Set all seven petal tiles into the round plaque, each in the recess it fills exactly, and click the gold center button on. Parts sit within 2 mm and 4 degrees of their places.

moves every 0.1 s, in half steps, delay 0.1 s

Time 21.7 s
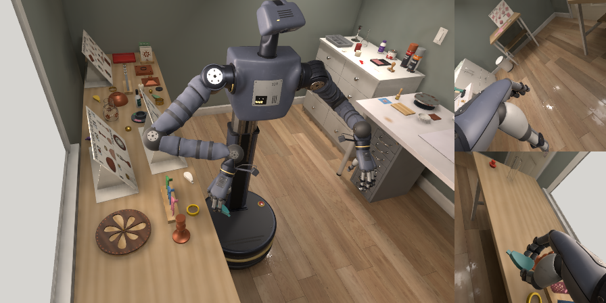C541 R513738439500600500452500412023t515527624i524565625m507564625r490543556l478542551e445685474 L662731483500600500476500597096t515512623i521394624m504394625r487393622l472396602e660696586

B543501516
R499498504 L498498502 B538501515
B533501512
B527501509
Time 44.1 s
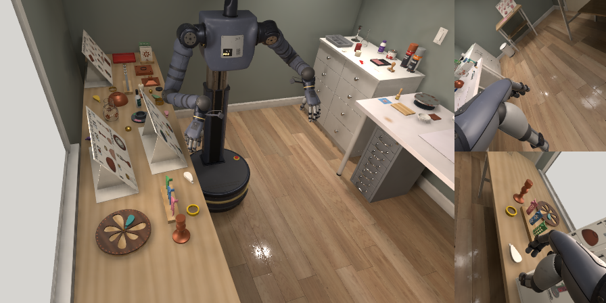C541 R478743540500600500462500407039t515519624i524574625m506574625r490540566l479539559e435719621 L627729611500600500470500595096t515512623i521394624m504394625r487393622l472396602e617694713

B428500500
B429500500
B430500499
B432500499
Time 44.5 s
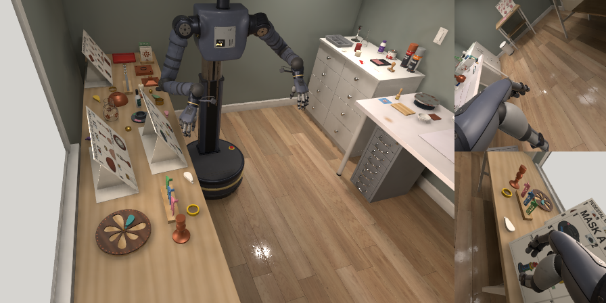C541 R468743571500600500462500407039t515519624i524574625m506574625r490540566l479539559e425719651 L617729641500600500470500595096t515512623i521394624m504394625r487393622l472396602e607694744

B435500499
B437500499
B439500499
B442500500
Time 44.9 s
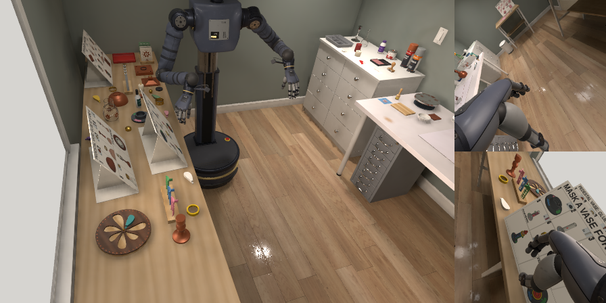C541 R459743599500600500462500407039t515519624i524574625m506574625r490540566l479539559e416719679 L608729669500600500470500595096t515512623i521394624m504394625r487393622l472396602e599694771

B445500500
B447500500
B450500499
B454500499
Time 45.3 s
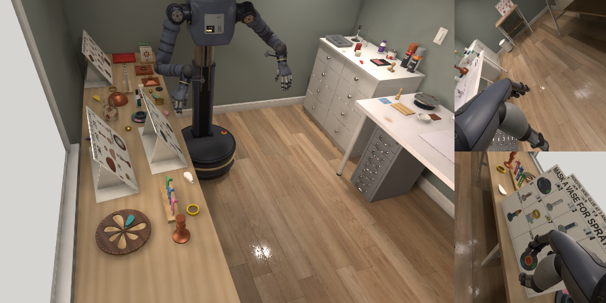C541 R451743623500600500462500408039t515519624i524574625m506574625r490540566l479539559e409719703 L601729692500600500470500595096t515512623i521394624m504394625r487393622l472396602e591694795

B458500499
B462500500
B466500500
B470500500
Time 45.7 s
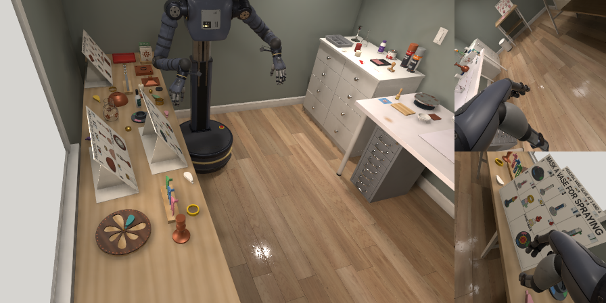C541 R445743641500600500462500408039t515519624i524574625m506574625r490540566l479539559e403719721 L595729710500600500470500595096t515512623i521394624m504394625r487393622l472396602e586694813

B474500500
B478500500
B482500500
B486500500
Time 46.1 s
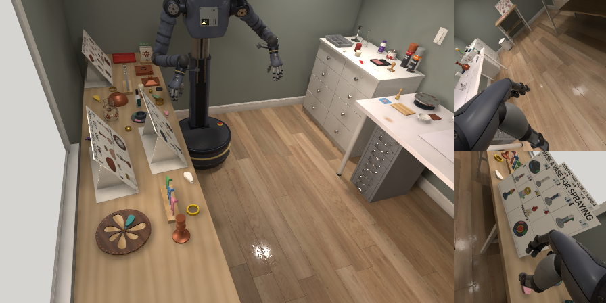C541 R442743652500600500462500408039t515519624i524574625m506574625r490540566l479539559e400719733 L591729722500600500470500595096t515512623i521394624m504394625r487393622l472396602e582694824

B490500500
hold
hold
hold
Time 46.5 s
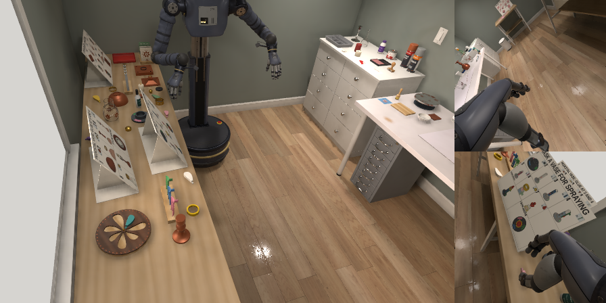C541 R440743657500600500462500408039t515519624i524574625m506574625r490540566l479539559e398719737 L590729726500600500470500595096t515512623i521394624m504394625r487393622l472396602e581694828

hold
hold
hold
R496502503500504500500
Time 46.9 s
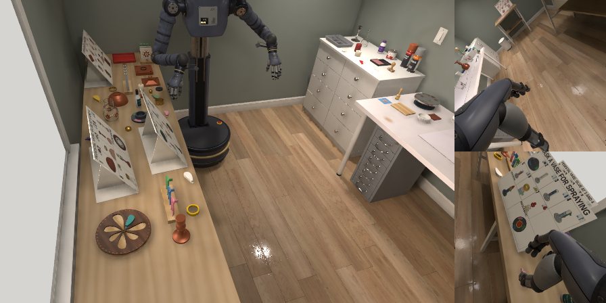C541 R440743656500600500462500408039t515519624i524574625m506574625r490540566l479539559e398719737 L590729726500600500470500595096t515512623i521394624m504394625r487393622l472396602e581694828

R495508503500508500500
R489516504500514500500
R483524506500520500500
R477528509500526500500
